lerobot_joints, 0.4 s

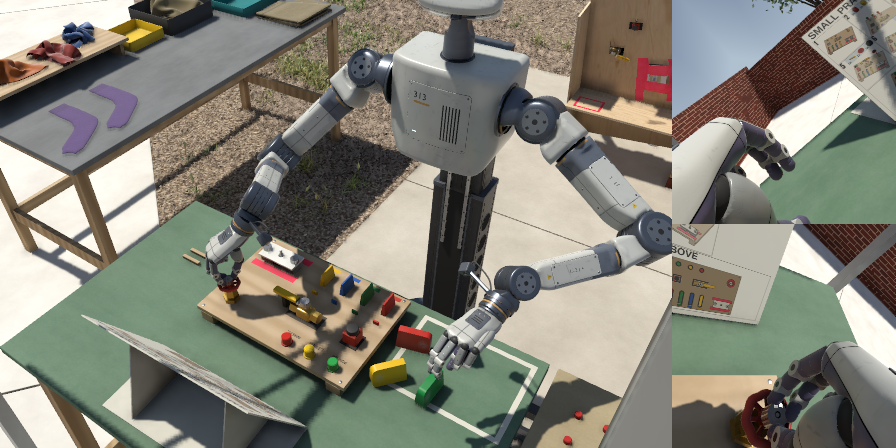R joints 35 34 -33 98 13 -93 62, 603 -295 956, 0 0 -100, 82 -57 0, 9, tips 12 34 123, 25 61 125, 4 56 123, -9 40 62, -21 40 56. L joints 21 61 -36 114 18 -33 47, 589 274 1008, 48 -12 -87, -84 21 -50, 41, tips 15 -19 124, 24 -75 126, 7 -74 125, -10 -40 66, -22 -39 60. Torso joints 789. Base. Camera 1294 532 2013, -61 -44 -65, -57 82 -3
{"right_j1.pos": 34.5, "right_j2.pos": 34.1, "right_j3.pos": -33.3, "right_j4.pos": 98.5, "right_j5.pos": 12.9, "right_j6.pos": -92.9, "right_j7.pos": 62.3, "right_grip.pos": 9, "right_thumb_x.pos": 12.0, "right_thumb_y.pos": 34.3, "right_thumb_z.pos": 123.3, "right_index_x.pos": 24.7, "right_index_y.pos": 60.7, "right_index_z.pos": 125.1, "right_middle_x.pos": 3.9, "right_middle_y.pos": 55.5, "right_middle_z.pos": 122.9, "right_ring_x.pos": -9.5, "right_ring_y.pos": 40.5, "right_ring_z.pos": 61.9, "right_little_x.pos": -20.7, "right_little_y.pos": 39.6, "right_little_z.pos": 56.0, "left_j1.pos": 20.8, "left_j2.pos": 60.7, "left_j3.pos": -35.6, "left_j4.pos": 113.8, "left_j5.pos": 17.7, "left_j6.pos": -33.4, "left_j7.pos": 47.5, "left_grip.pos": 42, "left_thumb_x.pos": 15.3, "left_thumb_y.pos": -18.8, "left_thumb_z.pos": 124.5, "left_index_x.pos": 23.6, "left_index_y.pos": -74.6, "left_index_z.pos": 125.5, "left_middle_x.pos": 6.5, "left_middle_y.pos": -74.5, "left_middle_z.pos": 125.4, "left_ring_x.pos": -10.0, "left_ring_y.pos": -40.3, "left_ring_z.pos": 65.9, "left_little_x.pos": -21.6, "left_little_y.pos": -38.7, "left_little_z.pos": 59.9, "t1.pos": 788.7, "forward.pos": 0.0, "left.pos": 0.0, "turn_left.pos": 0.0}

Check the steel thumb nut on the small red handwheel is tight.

{"right_j1.pos": 34.9, "right_j2.pos": 33.9, "right_j3.pos": -33.4, "right_j4.pos": 98.3, "right_j5.pos": 13.0, "right_j6.pos": -92.9, "right_j7.pos": 62.0, "right_grip.pos": 5, "right_thumb_x.pos": 12.2, "right_thumb_y.pos": 34.3, "right_thumb_z.pos": 122.8, "right_index_x.pos": 24.8, "right_index_y.pos": 61.3, "right_index_z.pos": 124.7, "right_middle_x.pos": 4.0, "right_middle_y.pos": 56.8, "right_middle_z.pos": 123.2, "right_ring_x.pos": -9.1, "right_ring_y.pos": 40.4, "right_ring_z.pos": 61.7, "right_little_x.pos": -20.9, "right_little_y.pos": 39.8, "right_little_z.pos": 56.2, "left_j1.pos": 20.9, "left_j2.pos": 60.7, "left_j3.pos": -35.7, "left_j4.pos": 113.6, "left_j5.pos": 17.8, "left_j6.pos": -33.2, "left_j7.pos": 47.4, "left_grip.pos": 42, "left_thumb_x.pos": 15.3, "left_thumb_y.pos": -18.5, "left_thumb_z.pos": 124.5, "left_index_x.pos": 23.5, "left_index_y.pos": -74.6, "left_index_z.pos": 125.5, "left_middle_x.pos": 6.5, "left_middle_y.pos": -74.5, "left_middle_z.pos": 125.4, "left_ring_x.pos": -10.1, "left_ring_y.pos": -40.4, "left_ring_z.pos": 65.6, "left_little_x.pos": -21.4, "left_little_y.pos": -38.7, "left_little_z.pos": 59.9, "t1.pos": 788.8, "forward.pos": 0.0, "left.pos": -0.1, "turn_left.pos": 0.0}
